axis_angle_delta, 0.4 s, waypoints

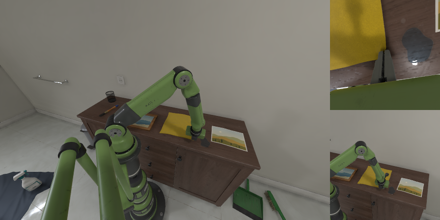R 436 -24 0, 24 25 -94, 71 -70 0, 2. Camera 38 -400 604, 35 74 -57, 90 -43 0

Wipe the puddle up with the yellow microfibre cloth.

position: 1.0 -1.6 3.2; rotation: -0.88 -0.47 0.00 2.1; gripper: 0.1
